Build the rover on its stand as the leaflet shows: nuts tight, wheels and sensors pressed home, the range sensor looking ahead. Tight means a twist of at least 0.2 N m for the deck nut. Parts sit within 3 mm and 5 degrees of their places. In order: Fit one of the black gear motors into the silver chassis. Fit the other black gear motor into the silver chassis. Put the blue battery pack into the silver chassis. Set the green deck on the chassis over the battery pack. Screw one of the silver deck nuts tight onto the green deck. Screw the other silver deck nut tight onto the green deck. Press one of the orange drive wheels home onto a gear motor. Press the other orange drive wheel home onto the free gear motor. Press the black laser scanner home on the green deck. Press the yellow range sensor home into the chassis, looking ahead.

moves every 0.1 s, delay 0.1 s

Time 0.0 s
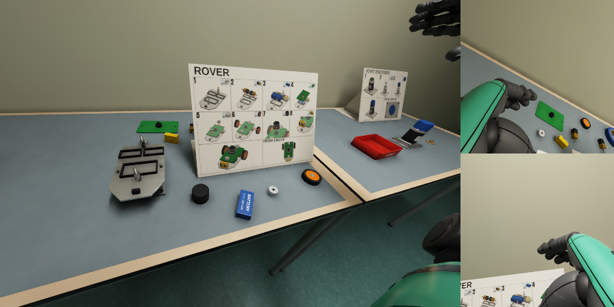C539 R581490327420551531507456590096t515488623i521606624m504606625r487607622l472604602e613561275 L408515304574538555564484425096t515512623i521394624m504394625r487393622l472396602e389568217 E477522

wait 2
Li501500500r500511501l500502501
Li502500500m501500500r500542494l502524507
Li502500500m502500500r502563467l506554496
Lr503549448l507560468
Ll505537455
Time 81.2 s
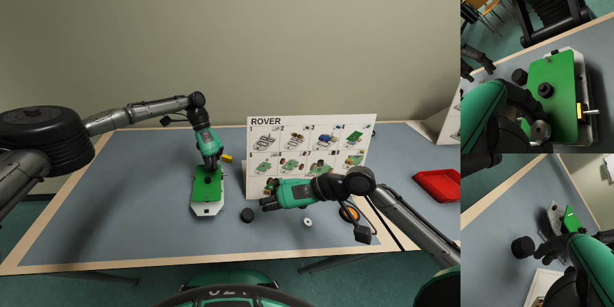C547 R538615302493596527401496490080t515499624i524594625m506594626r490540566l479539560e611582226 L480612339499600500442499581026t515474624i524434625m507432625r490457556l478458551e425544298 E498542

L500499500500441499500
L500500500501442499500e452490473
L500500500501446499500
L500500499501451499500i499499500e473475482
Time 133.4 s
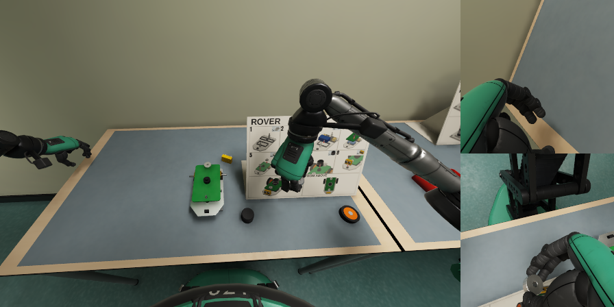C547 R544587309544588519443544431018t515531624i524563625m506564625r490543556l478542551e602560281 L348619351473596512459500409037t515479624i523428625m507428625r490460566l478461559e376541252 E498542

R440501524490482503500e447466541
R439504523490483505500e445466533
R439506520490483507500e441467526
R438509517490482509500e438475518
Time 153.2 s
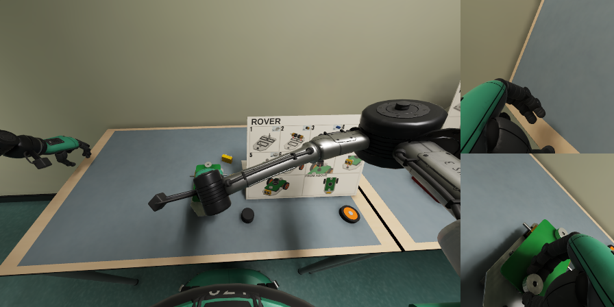C547 R482611309499600499486500599019t516530624i524564625m506564625r490543555l478542550e570544302 L348619351473596512459500409037t515479624i523428625m507428625r490460566l478461559e376541252 E498542

R501500500500559499500t499512497i499495499m500497499e449513500
R501500500500559499500e450493501
R501499500500559498500e455490499
R501499500500544498500e470496497
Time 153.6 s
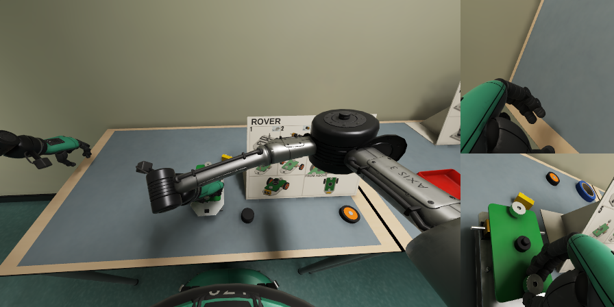C547 R482611309499600500564501576019t514530624i524563625m506564625r490543555l478542550e550548303 L348619351473596512459500409037t515479624i523428625m507428625r490460566l478461559e376541252 E498542

R501499500500522499500
hold
hold
Rt502511497
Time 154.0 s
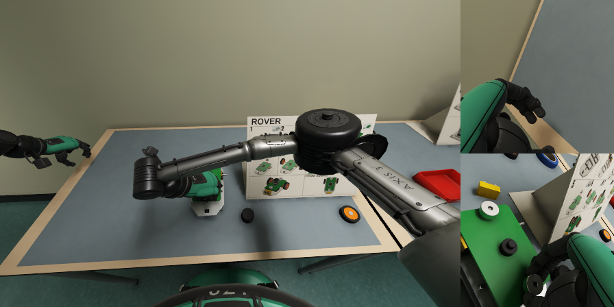C548 R482611309500600500584500554019t514530624i524563625m506565625r490543555l478542550e542548302 L348619351473596512459500409037t515479624i523428625m507428625r490460566l478461559e376541251 E498542

R501499500500499500500t501505498i499498499m500498499
R502499499500498500500t499500500i500501500m500501500
R502500499500497500500t499499500
R501500499500494500500t499499500i500502500m500502500
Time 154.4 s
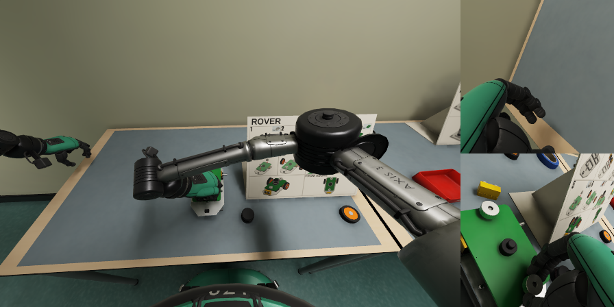C548 R482611309500600500584500555022t514528624i524565625m506565625r490543555l478542550e542548302 L348619351473596512459500409037t515479624i523428625m507428625r490460566l478461559e376541251 E498542

R501500500500477501500t500498500i500502500m500503500e514499502
R501500500500457501500t500498500i500502500
R501500500500445500500m500501500
R501499500500442500500t501498500r500499502l500499501e539472505
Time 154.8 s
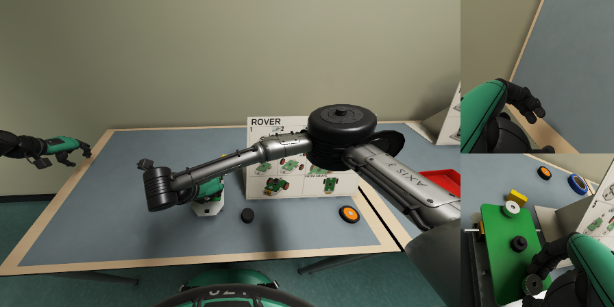C547 R482611309500600500554500584026t514526624i524567625m506568625r490543555l478542550e547546303 L348619351473596512459500409037t515479624i523428625m507428625r490460566l478461559e376541252 E498542

R501499500500442500500t501499500r500498506l501498505
R501499500500441501500i499501500r500499504l500498504e550472498
R502500500500441501500r500499507l500500504
R502499500500441501500r500499505l500499504e547476490
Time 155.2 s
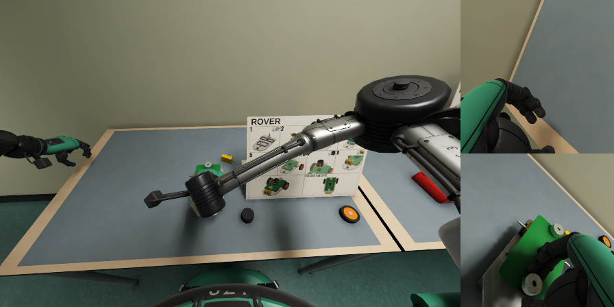C547 R482611309501600500474500597028t514525624i524568625m506568625r490541560l478540555e564535304 L348619351473596512459500409037t515479624i523428625m507428625r490460566l478461559e376541252 E498542

R501499500499441501500r500499504l501499504
R501499500499444501500e521469490
R500498501500458502500r500500501
R500498501500474502500
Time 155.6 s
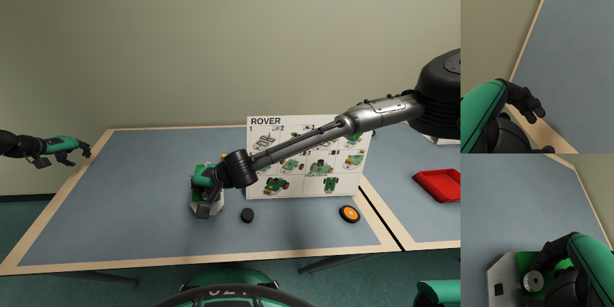C547 R483611309501600500413501549029t514525624i524570625m506568625r490540565l479539559e578525300 L348619351473596512459500409037t515479624i523428625m507428625r490460566l478461559e376541251 E498542

R500500500499482501500i500498500
R500500500499483500500
R501500500499484500500
R501499501500484500500i500498500m500500501e481476497
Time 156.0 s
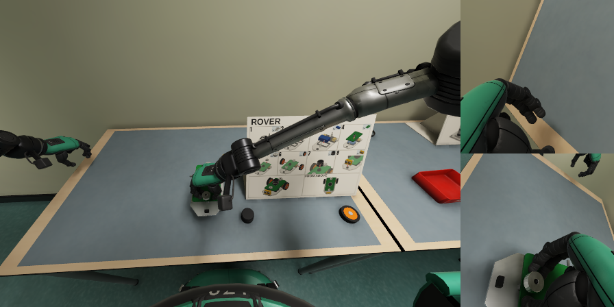C547 R483611309500600500403500523028t514525624i524569625m506568625r490540566l479539559e575515299 L348619351473596512459500409037t515479624i523428625m507428625r490460566l478461559e376541252 E498542

R500499502501484500500
R499499501501479500500
R500499500500472500500e534566505
R501499500499468501500e524568502
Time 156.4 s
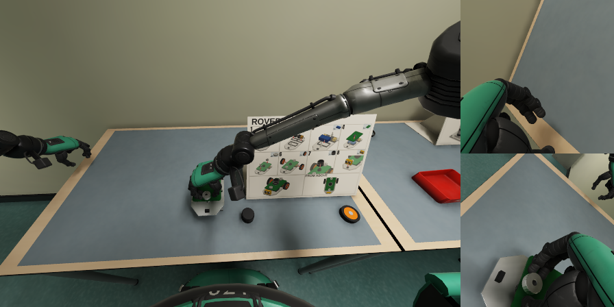C547 R483611310501600501400501496028t514525624i524568626m506568626r490540566l479539559e575516300 L348619351473596512459500409037t515479624i523428625m507428625r490460566l478461559e376541252 E498542

R501500501499465501500i500500499e506556501
R500500501500455500500
R499500500500446500500i500499500m500500499
R499500499500442500500e454516510
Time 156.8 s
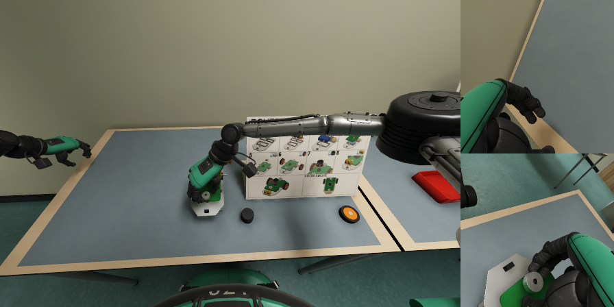C547 R483611310500600500418500443029t514525624i524569625m506569626r490540566l479539559e578539301 L348619351473596512459500409037t515479624i523428625m507428625r490460566l478461559e376541252 E498542

R499500500500441500500
R499500500501440500500e444501505
R499500499501447500500
R500499500501469499500
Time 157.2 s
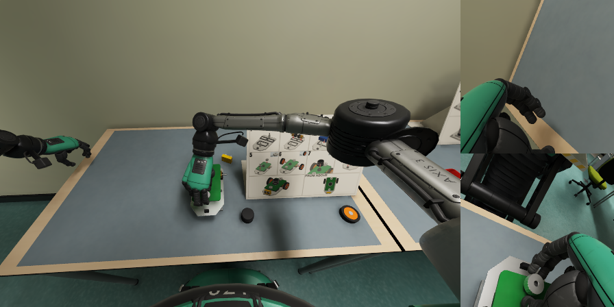C548 R482611310499600500487499401028t514525624i524568626m506568625r490540566l479539559e558544304 L348619351473596512459500409037t515479624i523428625m507428625r490460566l478461559e376541251 E498542

R501500500l500500501
R502500501501498499500
hold
hold
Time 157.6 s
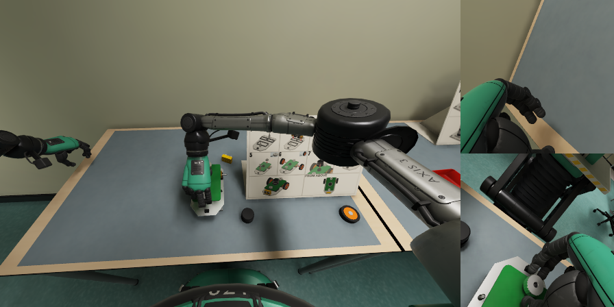C547 R482611310500600500505500400028t514525624i524568626m506568625r490540566l479539560e550544304 L348619351473596512459500409037t515479624i523428625m507428625r490460566l478461559e376541252 E498542

R499500500500501499500t501504500i500496500m500497500
R500500500500502500500t501505500i500495500m500496500
R500500500500502500500t500505500i500494500m500496500
R501500500501505500500t500501500i500499500m499500500
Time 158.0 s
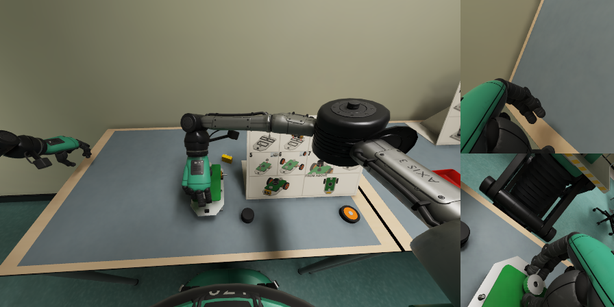C547 R483611310500600500504500400022t515529625i524565626m506566625r490540566l479539560e551544304 L348619351473596512459500409037t515479624i523428625m507428625r490460566l478461559e376541252 E498542

R501500500500523500500t500505499i499497499m500498499r500500499l500500499e520498501
R501500501500543500500t501510497i499495498m500496498r500500497l501500497
R501500501500555500500t501512496i499494498m500494498e551497497
R502500501500558500500r500500497l501501497
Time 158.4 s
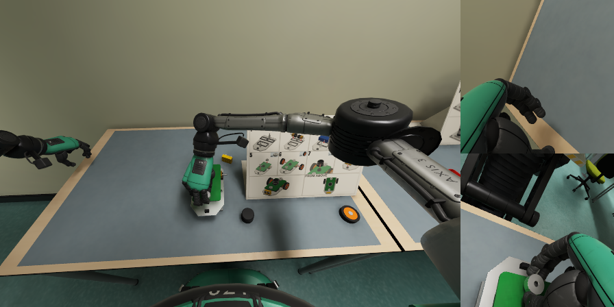C547 R483611310501600500464500407019t515531624i524564626m506566625r490540564l479539558e559544304 L348619351473596512459500409037t515479624i523428625m507428625r490460566l478461559e376541252 E498542

R502499501500559500500t501509497i498493498m500493498r500500497l501500497e550487491
R501499501500558501500r500500497l500500498
R501499501500548501500r500500497l500500498e526469493
R501499501500538501500
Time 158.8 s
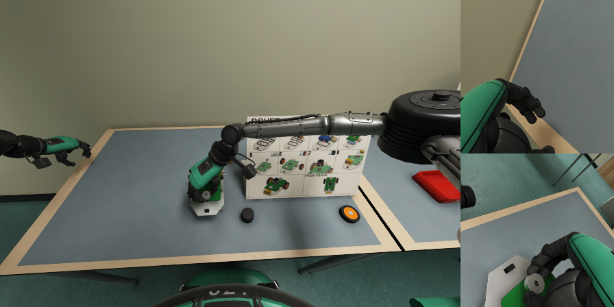C547 R483611309501600500408501462019t515532623i524564625m506566625r490540560l479539555e578539301 L348619351473596512459500409037t515479624i523428625m507428625r490460566l478461559e376541252 E498542

R501500502501532500500r500501497l500501498
R502500502501530500500
R503500501500528500500e495474498
R502500500500527500500r499501499l500501499e505499498
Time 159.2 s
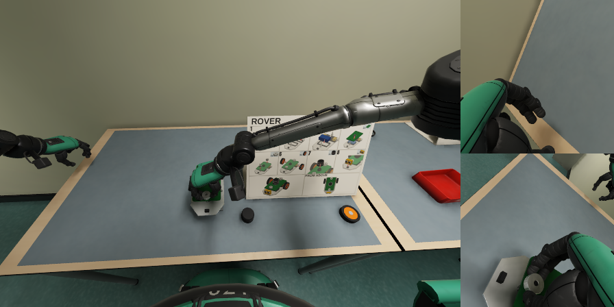C547 R483611309500600500400500506019t516532623i524565626m507566625r490541557l479540552e580524300 L348619351473596512459500409037t515479624i523428625m507428625r490460566l478461559e376541252 E498542

R502500501500527500500e513522498
R502500502500527500500
R502500501500534499500t501508498r500501499l500501499
R502500501501545499500
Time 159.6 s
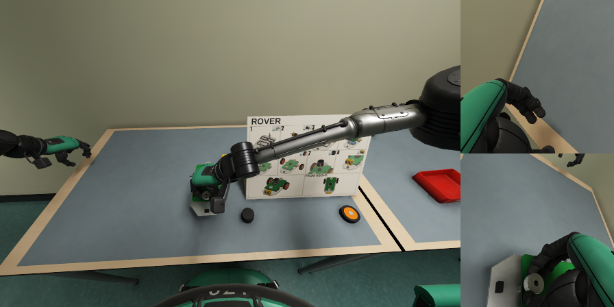C548 R482611309500600499409500542019t515532623i524565626m507566625r490542557l478541552e583529299 L348619351473596512459500409037t515479624i523428625m507428625r490460566l478461559e376541252 E498542

R501500501501555499500e479529507
R501499501501559499500
R501499501501560499500e453523510
R501499500501559499500
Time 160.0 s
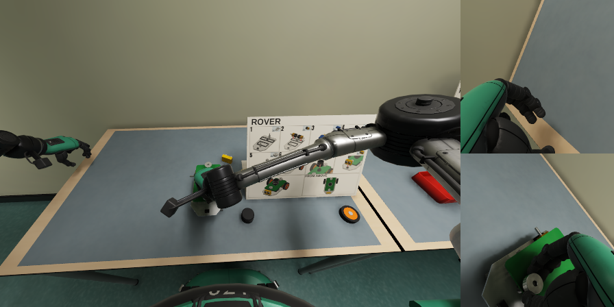C547 R482611309500600499464501593019t516531624i524565626m506565625r490542556l478542551e576541301 L348619351473596512459500409037t515479624i523428625m507428625r490460566l478461559e376541252 E498542

R500499500500559499500t499510497m500496498r500501500e448524503
R500499500500559499500e449515500
R501499500500558498500e449496500
R501499500500558498500e455491498
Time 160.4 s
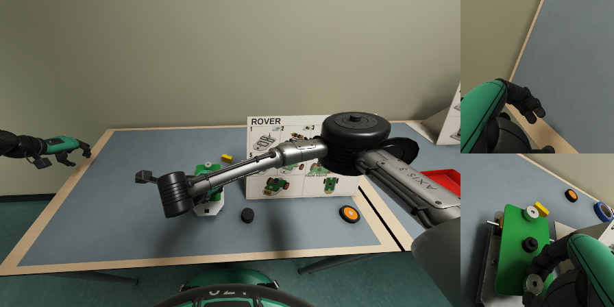C547 R482611309499600499546501589019t515530624i524564625m507564624r490543556l478542551e555550303 L348619351473596512459500409037t515479624i523428625m507428625r490460566l478461559e376541251 E498542

R501499500500546499500e469495497
R501499499500524500500
R501499499500507500500
hold
